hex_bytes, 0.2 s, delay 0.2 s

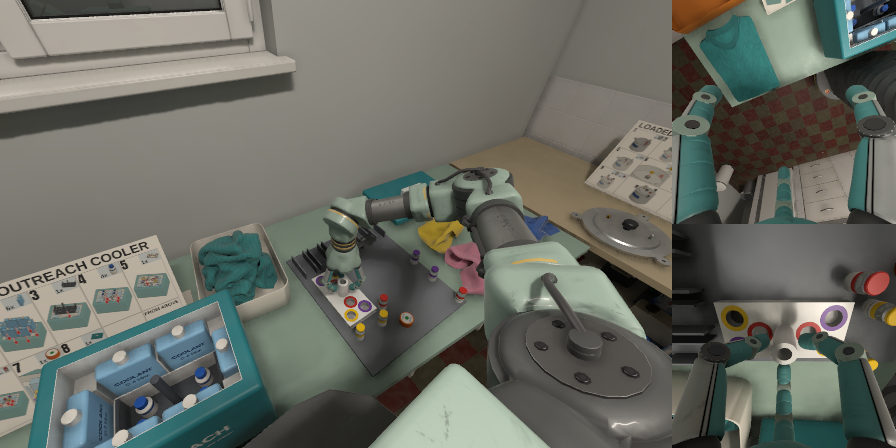R 20 651 493, 0 100 0, 10 0 -99, 39, tips 0 -27 147, 24 14 147, -24 14 147. L -604 188 -67, 0 100 0, 79 0 62, 142, tips 0 82 147, 71 -41 147, -71 -41 147. Base. Head -38 41. Camera 730, 0 66 75, 100 0 0

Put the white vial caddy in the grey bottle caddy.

802802808800800800C638008487FF7CF7D97FF8327E87FF800800800800800800000800800800800800800800800800800800800800800
